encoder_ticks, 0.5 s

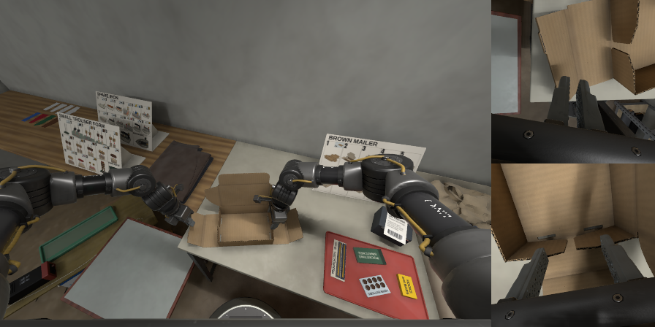R joints 67 17 -104 83 -60 -17 58, 479 -111 879, 1 11 -99, 100 7 2, 64. L joints 67 41 -104 97 -49 -9 117, 451 226 902, -1 -30 -95, -37 -88 28, 10. Torso joints 925. Base. Head 0 48. Camera 127 1 1619, 67 0 -74, 0 -100 0
2810,2247,860,2995,1369,1854,2713,64,2807,2517,866,3149,1492,1946,3383,10,925,0,0,2048,2048,2594

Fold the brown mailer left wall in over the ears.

2804,2244,856,2983,1374,1858,2705,64,2707,2531,896,2990,1578,2015,3490,10,924,0,0,2048,2048,2594
